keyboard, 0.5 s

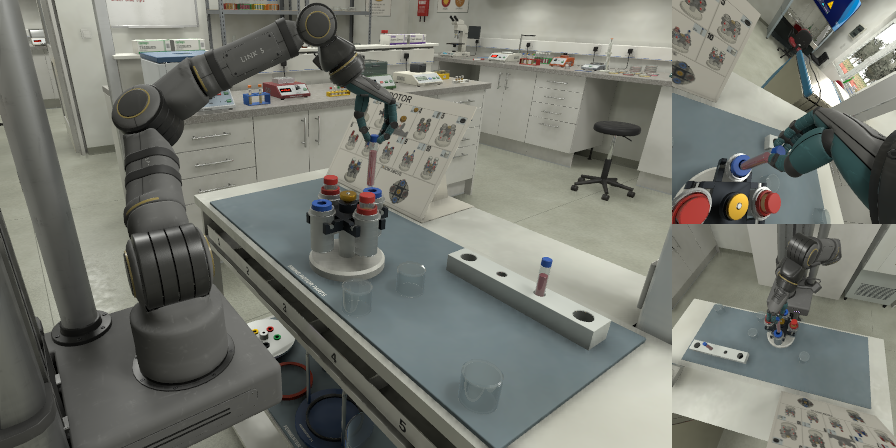R 73 205 838, 0 100 0, 100 0 7, 9, tips 13 27 103, 17 49 105, 4 48 105. Base. Camera 462, 0 42 91, 100 -1 0

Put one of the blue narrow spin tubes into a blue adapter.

> d1 f8 w2 k1 l2 x9
